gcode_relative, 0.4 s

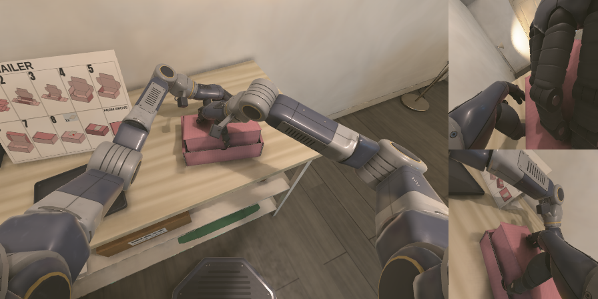R 506 31 103, 5 5 -100, 67 74 7, 96, tips 16 -7 124, 18 114 121, 1 114 122, -12 107 122, -28 104 103. L 640 5 54, -4 -36 -93, -32 89 -32, 47, tips 17 -15 124, 24 -78 126, 7 -77 125, -10 -40 66, -21 -39 60. Base. Head 0 55. Camera 103 -2 594, 57 0 -82, 0 -100 0

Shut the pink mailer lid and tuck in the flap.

T1 G91 G1 X0.7 Y1.0 Z-1.9 A0.0 B0.0 C0.0 S90.2
T1 M100 (thumb) -0.8 -3.0 -0.8
T1 M100 (index) 1.4 -5.5 1.8
T1 M100 (middle) 2.1 -5.7 1.9
T2 G91 G1 X0.4 Y0.3 Z-0.3 A0.0 B0.0 C0.0 S44.7
T2 M100 (thumb) -2.8 -0.8 0.3
